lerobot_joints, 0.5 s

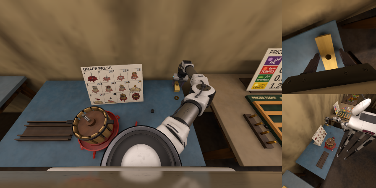R joints 52 83 -108 47 -83 72 2, 826 -325 783, 0 0 -100, -12 -99 0, 64. Torso joints 684. Base. Head 0 54. Camera 243 0 1465, 58 0 -81, 0 -100 0
{"j1.pos": 51.8, "j2.pos": 83.2, "j3.pos": -107.9, "j4.pos": 46.9, "j5.pos": -82.8, "j6.pos": 72.4, "j7.pos": 1.9, "grip.pos": 58, "t1.pos": 684.2, "forward.pos": 0.0, "left.pos": 0.0, "turn_left.pos": 0.0, "pan.pos": 0.1, "tilt.pos": 54.5}

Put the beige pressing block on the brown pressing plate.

{"j1.pos": 51.8, "j2.pos": 83.2, "j3.pos": -107.9, "j4.pos": 47.0, "j5.pos": -82.8, "j6.pos": 72.4, "j7.pos": 2.0, "grip.pos": 1, "t1.pos": 684.1, "forward.pos": 0.0, "left.pos": 0.0, "turn_left.pos": 0.0, "pan.pos": 0.1, "tilt.pos": 54.4}
